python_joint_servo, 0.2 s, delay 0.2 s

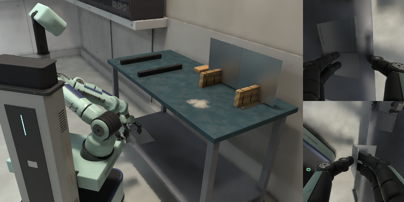R joints -78 87 -76 147 84 57 -42, 387 -184 428, 17 -17 -97, 69 -68 24, 0, tips 0 -9 176, 15 10 177, -15 9 177. L joints -6 89 28 67 117 -43 -150, 677 -157 263, 20 -24 -95, -62 72 -31, 70, tips 0 47 176, 15 -45 178, -15 -45 178. Torso joints 120. Camera -994 -728 1451, 86 22 -45, 25 -97 1
right.servo_j([-1.357, 1.521, -1.330, 2.562, 1.467, 0.994, -0.728])
right.gripper.move(0.000)
right.move_thumb(0.000, -0.009, 0.176)
right.move_index(0.015, 0.010, 0.177)
right.move_middle(-0.015, 0.009, 0.177)
left.servo_j([-0.109, 1.553, 0.497, 1.164, 2.035, -0.742, -2.616])
left.gripper.move(0.070)
left.move_thumb(0.000, 0.047, 0.176)
left.move_index(0.015, -0.045, 0.178)
left.move_middle(-0.015, -0.045, 0.178)
torso.move(0.120)

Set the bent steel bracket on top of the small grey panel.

right.servo_j([-1.350, 1.528, -1.325, 2.549, 1.471, 0.993, -0.723])
right.move_thumb(0.000, 0.011, 0.166)
right.move_index(0.015, -0.006, 0.171)
right.move_middle(-0.015, -0.009, 0.168)
left.servo_j([-0.053, 1.408, 0.480, 1.361, 1.998, -0.712, -2.559])
left.gripper.move(0.071)
left.move_index(0.015, -0.046, 0.178)
left.move_middle(-0.015, -0.046, 0.178)
